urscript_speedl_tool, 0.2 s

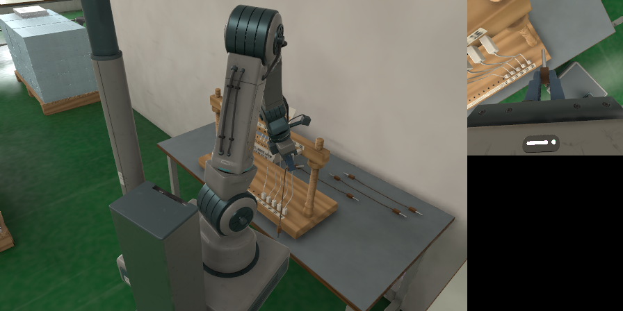R 184 636 906, 34 94 7, 22 0 -98, 13. Base. Camera 977, 0 55 83, 100 0 0

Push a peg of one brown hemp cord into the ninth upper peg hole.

speedl(in_tool([-0.070, -0.162, -0.023, 0.10, 0.00, -0.30]), a=5)
rq_move(255)
set_base([0.000, 0.000, 0.00])
